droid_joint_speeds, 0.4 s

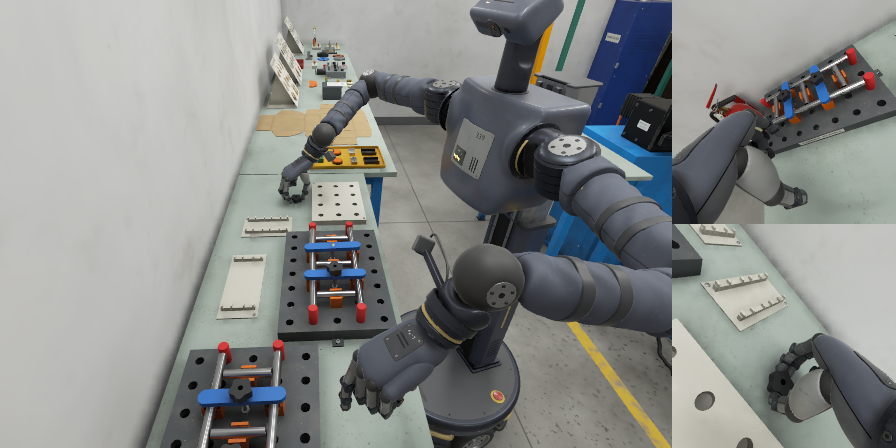R joints 80 76 -100 117 48 -47 54, 499 -327 878, 0 0 -100, 100 9 0, 28, tips 15 25 124, 23 68 125, 6 68 125, -10 40 64, -21 39 57. L joints 69 79 -59 96 76 -66 18, 552 466 1032, 0 0 -100, -100 -1 0, 54, tips 15 0 124, 15 -94 126, 6 -43 74, -10 -40 66, -22 -39 59. Torso joints 687. Base. Camera 698 717 1504, -25 -78 -57, -95 30 1

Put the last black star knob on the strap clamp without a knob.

[0.26, 0.08, 0.21, 0.14, 0.46, -0.30, -0.32, 0.86, -0.002, 0.005, -0.001, 0.000, 0.000, 0.000, 0.000, -0.003, -0.001, 0.000, 0.000, -0.011, -0.001, 0.002, -0.007, 0.00, 0.00, 0.00, 0.00, 0.00, 0.00, 0.00, 0.44, 0.000, 0.000, 0.000, 0.000, 0.000, 0.000, 0.000, 0.000, 0.000, 0.000, 0.000, 0.000, 0.000, 0.000, 0.000, 0.000, 0.000, 0.000, 0.000]
